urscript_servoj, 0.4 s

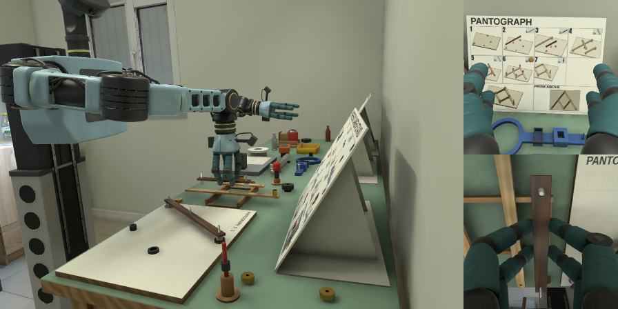R joints 82 14 -91 82 -97 86 -12, 480 -1 68, 0 0 -100, -16 -99 0, 12, tips 19 -14 130, 19 14 131, -19 14 131, -19 -14 130. L joints 27 77 -37 89 -145 -2 -46, 646 464 215, 98 -14 -13, -14 -99 0, 112, tips 19 66 131, 19 -66 131, -19 -66 131, -19 66 131. Torso joints 657. Base. Camera 701 -894 326, -22 95 -20, 98 21 -5
servoj([1.4359, 0.2411, -1.5964, 1.4328, -1.6981, 1.4941, -0.2097]) # right
rq_move(228) # right
set_thumb([0.019, -0.014, 0.130]) # right
set_index([0.019, 0.014, 0.131]) # right
set_middle([-0.019, 0.014, 0.131]) # right
set_ring([-0.019, -0.014, 0.130]) # right
servoj([0.4790, 1.3481, -0.6375, 1.5513, -2.5321, -0.0366, -0.8089]) # left
rq_move(0) # left
set_thumb([0.019, 0.066, 0.131]) # left
set_index([0.019, -0.066, 0.131]) # left
set_middle([-0.019, -0.066, 0.131]) # left
set_ring([-0.019, 0.066, 0.131]) # left
set_torso([0.657])
set_base([0.000, 0.000, 0.0000])

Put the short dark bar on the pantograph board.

servoj([1.4386, 0.4085, -1.5948, 1.6318, -1.7013, 1.5020, -0.0965]) # right
rq_move(254) # right
set_thumb([0.019, 0.003, 0.121]) # right
set_index([0.019, -0.013, 0.116]) # right
set_middle([-0.019, -0.012, 0.116]) # right
set_ring([-0.019, 0.012, 0.116]) # right
servoj([0.4735, 1.3482, -0.6306, 1.5546, -2.5319, -0.0338, -0.8107]) # left
